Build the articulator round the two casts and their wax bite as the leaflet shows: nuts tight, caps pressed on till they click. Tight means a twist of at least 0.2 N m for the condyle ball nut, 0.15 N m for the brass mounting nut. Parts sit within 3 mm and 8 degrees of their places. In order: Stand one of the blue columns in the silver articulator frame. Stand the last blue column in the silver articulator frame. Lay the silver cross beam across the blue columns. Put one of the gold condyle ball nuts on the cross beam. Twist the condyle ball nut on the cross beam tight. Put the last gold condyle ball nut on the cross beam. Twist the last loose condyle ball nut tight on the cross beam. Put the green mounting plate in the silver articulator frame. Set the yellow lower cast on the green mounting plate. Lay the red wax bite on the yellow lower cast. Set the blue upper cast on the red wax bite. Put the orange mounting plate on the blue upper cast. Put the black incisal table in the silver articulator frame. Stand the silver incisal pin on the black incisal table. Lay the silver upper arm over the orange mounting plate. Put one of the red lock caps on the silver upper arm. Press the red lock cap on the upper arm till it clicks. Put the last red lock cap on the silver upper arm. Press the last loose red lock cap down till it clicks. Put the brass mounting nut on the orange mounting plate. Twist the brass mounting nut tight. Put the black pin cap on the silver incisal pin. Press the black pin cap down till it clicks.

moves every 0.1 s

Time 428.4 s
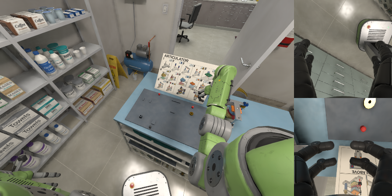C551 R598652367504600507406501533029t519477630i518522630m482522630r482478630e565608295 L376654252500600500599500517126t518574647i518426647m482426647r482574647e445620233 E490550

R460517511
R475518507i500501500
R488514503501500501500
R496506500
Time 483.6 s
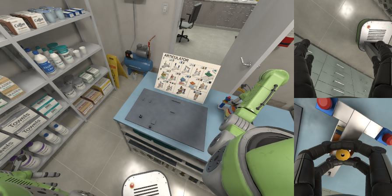C551 R645647347500600500599500510000t519495629i518503629m482505630r482496630e594613298 L376654252500600500599500517126t518574647i518426647m482426647r482574647e445619233 E490550

R499498499500474500500t500489501i500513501m500511500r500488500
R499497499500460500500
R499498498500450500500i500507502m500506502r500493502
R499498498501445500500i500503500r500497500
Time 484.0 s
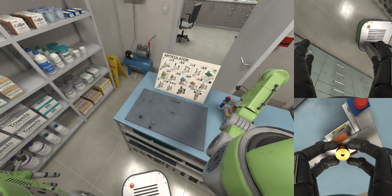C551 R645647347500600500574500567015t519484631i518515631m482515631r482484631e593611297 L376654252500600500599500517126t518574647i518426647m482426647r482574647e445619233 E490550

R499498499501444500500i500501500m500501500r500499500
R499499499500445500500
R499499499500445500500
R500499499500444500500
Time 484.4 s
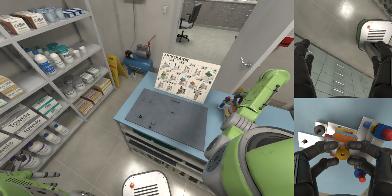C551 R645647347500600500500500600016t519484631i518516631m482516631r482484631e593609297 L376654252500600500599500517126t518574647i518426647m482426647r482574647e445619233 E490550

R500499498500444500500
R499499498500445500500
R499498499500445499500
R499499499500445499500
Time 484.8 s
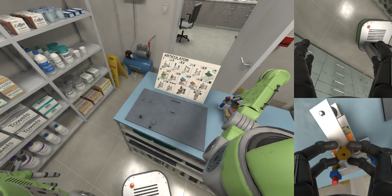C551 R646647347500600500426500567016t519484631i518516631m482516630r482484631e592606296 L376654252500600500599500517126t518574647i518426647m482426647r482574647e445619233 E490550

R499499499500445500500
R499499499500445500500
R499499499500444500500
R499499499500444500500
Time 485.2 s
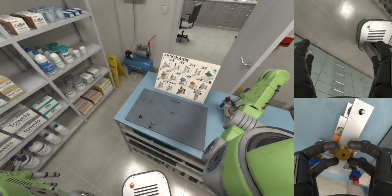C551 R645647347500600500401500490016t519484631i518516631m482516630r482484631e591602295 L376654252500600500599500517126t518574647i518426647m482426647r482574647e445619233 E490550

R499498498500445500500
R499498498501445500500
R499499499501445500500
R499499499500444500500
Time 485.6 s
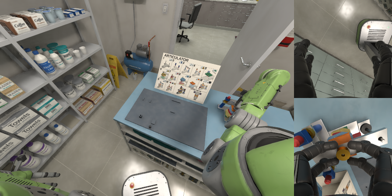C551 R645647347499600500440500420016t519484631i518516631m482516630r482484631e591599295 L376654252500600500599500517126t518574647i518426647m482426647r482574647e445619233 E490550

R499499499500444499500
R499499499500445499500
R499499499500445500500
R500498499500445500500e500496500
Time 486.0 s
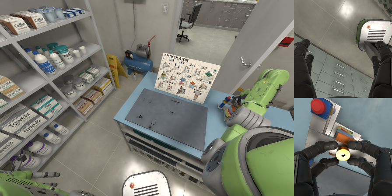C551 R646647347500600500519500402016t519484631i518516631m482516630r482484631e590594294 L376654252500600500599500517126t518574647i518426647m482426647r482574647e445619233 E490550

R499498498501445500500e500502500
R499499498501444500500
R499498499500446500500e500498500
R499499499500455500500
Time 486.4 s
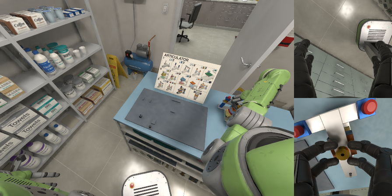C551 R645646347500600500584500446016t519484631i518516631m482516630r482484631e590593294 L376653252500600500599500517126t518574647i518426647m482426647r482574647e445618233 E490550

R499499499500466500500
R500499499500481500500
hold
R499499498
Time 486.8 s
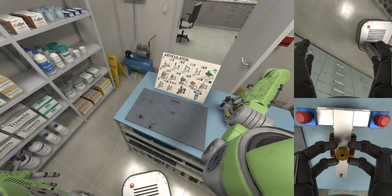C551 R646646347500600500595500468016t519484631i518516631m482516630r482484631e590592294 L376653252500600500599500517126t518574647i518426647m482426647r482574647e445618233 E490550

hold
hold
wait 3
R499500499
hold
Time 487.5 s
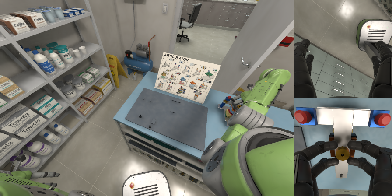C551 R645647347500600500594500467016t519484631i518516631m482516630r482484631e590592294 L376653252500600500599500517126t518574647i518426647m482426647r482574647e445618233 E490550

R499499499
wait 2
Rt500506500i500495500m500495500r500505500
hold
Ri500495500m500495500r500505500
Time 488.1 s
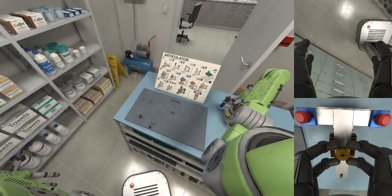C551 R645646347500600500594500467007t519489631i518512631m482512631r482487631e590592294 L376653252500600500599500517126t518574647i518426647m482426647r482574647e445618233 E490550

Rt500504500i500495500m500495500r500505500
Ri500495500m500495500r500505500
Rt500504500i500495500m500495500r500505500
Rt500504500i500495500m500495500r500505500
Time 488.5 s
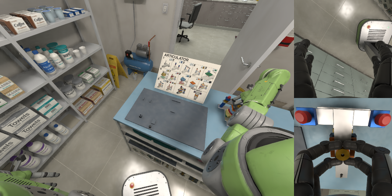C551 R645646347500600500594500467000t519492631i518508631m482507631r482492631e590592294 L376653252500600500599500517126t518574647i518426647m482426647r482574647e445618233 E490550

Rt500500499i500498499m500499499r500502499
Rt500501498i500496497m500496497r500504497
Rt500503496i500493495m500494495r500507495
Rt500503497i500495496m500495496r500505496
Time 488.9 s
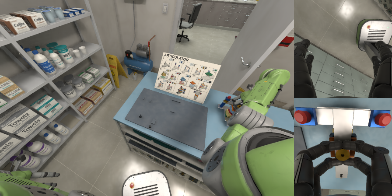C551 R645647347500600500594500467000t519493630i518506630m482506629r482493630e590592294 L376653252500600500599500517126t518574647i518426647m482426647r482574647e445618233 E490550

Rt500503498i500494497m500495497r500506497
R499498499m500495498
hold
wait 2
R499499499500512500500t500504498i500493496m500494497r500508496
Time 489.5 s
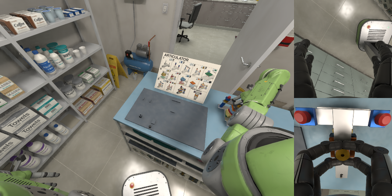C551 R645647347500600500594500467000t519493630i518506630m482505630r482493630e590592294 L376653252500600500599500517126t518574647i518426647m482426647r482574647e445618233 E490550

R499500499500527500500t500508495i500487491m500488492r500514491
R499500499500541500500t499513492i500481486m500481487r500520486
R499500499500550500500t499514490i500479484m500478483r500522483
R499500499500554500500t500515489i500477481m500476481r500524481
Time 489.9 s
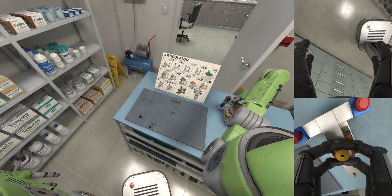C551 R645647347500600500562500422000t518495629i518504629m482505630r482495630e591596295 L376653252500600500599500517126t518574647i518426647m482426647r482574647e445618233 E490550

R499500498500555500500t500517487i500476479m500475479r500525479
R499500498500556500500i500475479m500474479
R500500499500556500500m500474478r500526478
R499500499500556500500t500516487i500476480m500476480r500524480
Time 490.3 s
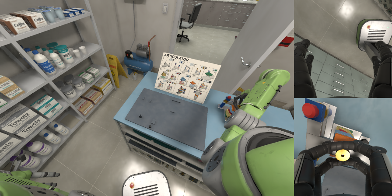C551 R646647348500600501484501401000t518496630i518503630m482504630r482496630e591600295 L376653252500600500599500517126t518574647i518426647m482426647r482574647e445618233 E490550

R499501498499555500500t500514490i500480484m500479484r500521484
R500501499499555500500t500513491i500482486m500480486r500519486
R500501499500556500500
R499501498500556500500t500512492i500483487m500482487r500518487
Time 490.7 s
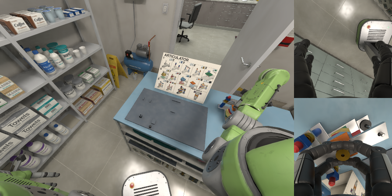C551 R646647348500600500416500446000t518496631i518503631m482504631r482496631e592604296 L376653252500600500599500517126t518574647i518426647m482426647r482574647e445618233 E490550

R499501498500555500500t500510493i500485489m500484489r500516489
R500501499500555500500i500486489m500485489r500515489
R500501499500555501500i500486490m500485490
R500501498500556501500
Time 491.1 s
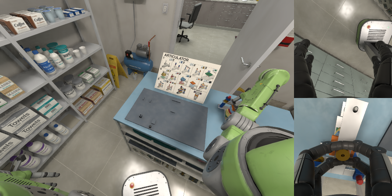C551 R646647348500600500403500525000t518496631i518503631m482504631r482496631e593607297 L376653252500600500599500517126t518574647i518426647m482426647r482574647e445618233 E490550

R500501498500556500500
R500501498500555500500e500502500
R499501498500555500500
R499501498500556500500
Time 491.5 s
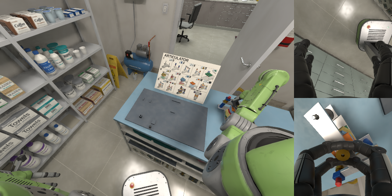C551 R646648347500600500453500588000t518496631i518503631m482504631r482496631e593610297 L376654252500600500599500517126t518574647i518426647m482426647r482574647e445619233 E490550

R500501499500556500500
R500501499500555501500r500515490
R499501498500555501500
R499501498500555500500
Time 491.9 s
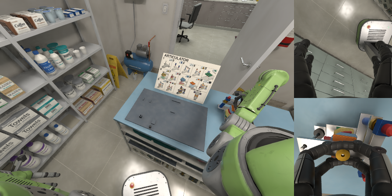C551 R646648348500600500534500594000t518496631i518503631m482504631r482496631e594612297 L376654252500600500599500517126t518574647i518426647m482426647r482574647e445619233 E490550

R500501498500556500500t500509493i500487490m500486490r500514490
R499501498500556500500t500509494i500487491
R499501498500554500500i500487490
R499500498500545500500
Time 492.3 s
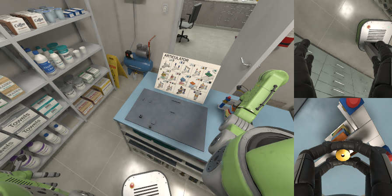C551 R646648347500600500592500539000t518496631i518503631m482504631r482496631e594613298 L376654252500600500599500517126t518574647i518426647m482426647r482574647e445619233 E490550

R499499499500534500500
R499500499500519500500t500504495i500493493m500492493r500508493
R499500498500505500500t500495499i500504498m500503498r500497498
R499499498500488500500t500489501i500512500m500511500r500489500
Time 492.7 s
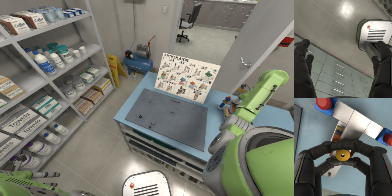C551 R645648347500600500600500508000t518495629i518503630m482505630r482496630e594613298 L376654252500600500599500517126t518574647i518426647m482426647r482574647e445619233 E490550

R499498499500474500500t500489501i500513501r500488500
R499497499501460500500t500491502i500511502m500511502
R499498499501449500500t500497500m500505501
R499498499500445500500i500502500m500502500
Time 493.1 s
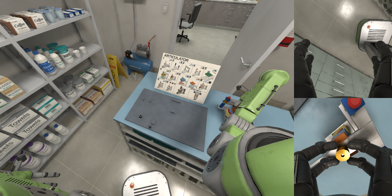C551 R645648347500600500580500559016t518484631i518516631m482516631r482484630e593612297 L376654252500600500599500517126t518574647i518426647m482426647r482574647e445619233 E490550

R499498499500445500500
R499499499500445500500
R500499498500444500500
R499499499500444500500i500499500
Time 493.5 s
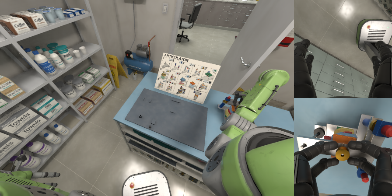C551 R645648347500600500510500600016t518484631i518517631m482516631r482484630e593610297 L376654252500600500599500517126t518574647i518426647m482426647r482574647e445619233 E490550

R499499499500445500500
R499499499500445500500
R499499498501445500500
R499498499501444500500
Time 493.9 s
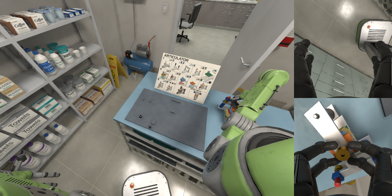C551 R645648347499600500433499574016t518484631i518516630m482516631r482484630e592607296 L376654252500600500599500517126t518574647i518426647m482426647r482574647e445619233 E490550

R499499499500444499500
R499499499500445499500
R499499499500445500500
R499498498500445500500
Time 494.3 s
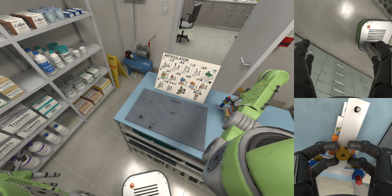C551 R645648347500600500400500500016t518484631i518516630m482516631r482484630e591604296 L376654252500600500599500517126t518574647i518426647m482426647r482574647e445619233 E490550

R499498498500445500500
R500499499500445500500
R499499499501445500500
R499499499501444500500
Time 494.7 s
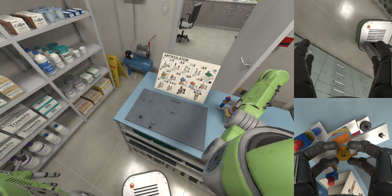C551 R645648347500600500432500426015t518484631i518516630m482516631r482484630e591600295 L376654252500600500599500517126t518574647i518426647m482426647r482574647e445619233 E490550

R499499498500444499500
R499498499500444499500
R499498499500445500500
R499498499500445500500
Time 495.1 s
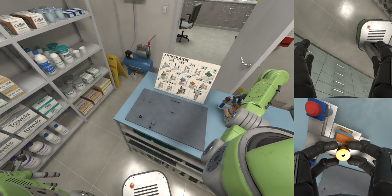C551 R645648347500600500509500400015t518484631i518516630m482516631r482484630e590596295 L376654252500600500599500517126t518574647i518426647m482426647r482574647e445619233 E490550

R500499499501445500500e500498499
R499499499501444500500e500502500
R499499498500446500500
R499498499500455500500
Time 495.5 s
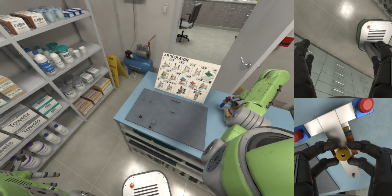C551 R645647347500600500579500439015t518484631i518516630m482516631r482484630e590594294 L376653252500600500599500517126t518574647i518426647m482426647r482574647e445618233 E490550

R499499499500466500500
R499499499500482500500
R499499499500494500500
hold
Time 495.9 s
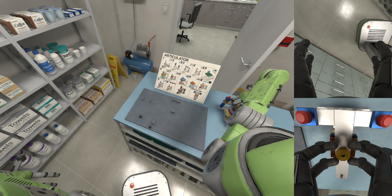C551 R645647347500600500595500468015t518484631i518516630m482516631r482484630e590592294 L376653252500600500599500517126t518574647i518426647m482426647r482574647e445618233 E490550

hold
Rt500503500i500497500m500497500r500502500
Rt500505500i500495500m500495500r500504500
Rm500495500r500504500
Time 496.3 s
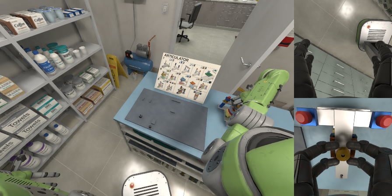C551 R645647347500600500595500467009t518487631i518513631m482513631r482486630e590592294 L376653252500600500599500517126t518574647i518426647m482426647r482574647e445618233 E490550

Rt500504500i500495500m500495500r500504500
Rt500503500i500495500m500495500r500505500
Rt500503500i500495500m500495500
Rt500504500i500495500m500500499r500505501
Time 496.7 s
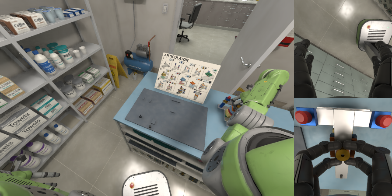C551 R645647347500600500595500467001t518491631i518508631m482509631r482490630e590592294 L376653252500600500599500517126t518574647i518426647m482426647r482574647e445618233 E490550

Rt500504500i500496500m500501499r500500501
Rt500504500i500501500r500499500
Rt500500498i500497497m500495498r500503497
Rt500502497i500493496m500491497r500507496
Rt500503496i500490494m500489495r500509495
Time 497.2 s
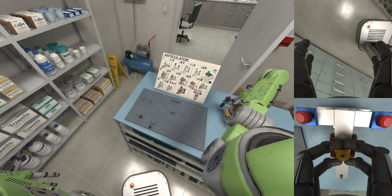C551 R645647347500600500595500467000t518493630i518507630m482508630r482492630e590592294 L376653252500600500599500517126t518574647i518426647m482426647r482574647e445618233 E490550

Rt500502498i500494497m500494497r500505497
Rt500503499i500494497m500495498r500505498
hold
hold
R499497498t500503498r500506497
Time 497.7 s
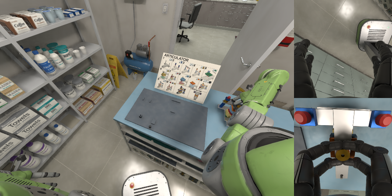C551 R645647347500600500594500467000t519493630i518506630m482505630r482493630e590592294 L376653252500600500599500517126t518574647i518426647m482426647r482574647e445618233 E490550

Ri500493496m500495497
Rt500504498
R499498499m500494497r500506497
hold
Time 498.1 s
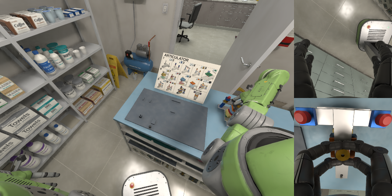C551 R645647347500600500594500467000t519494630i518505630m482505630r482493630e590592294 L376653251500600500599500517126t518574647i518426647m482426647r482574647e445618233 E490550

R499498499500507500500t500507495i500487492m500489493r500512493
R499499499500519500500t500512491i500480485m500482486r500519486
R499500499500533500500t500515488i500477481m500478482r500523482
R499500499500546500500t500516488i500476481m500477482r500523482
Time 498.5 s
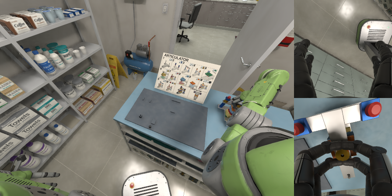C551 R645647347500600500577500436000t519495629i518503630m482504629r482495629e590594294 L376653252500600500599500517126t518574647i518426647m482426647r482574647e445618233 E490550

R499500498500553500500t500517487i500475479m500475480r500525480
R499500498500555500500
R499500499500555500500t500517486i500475478m500475479r500525479
R499500499500556500500t500516488i500477481m500476481r500524481
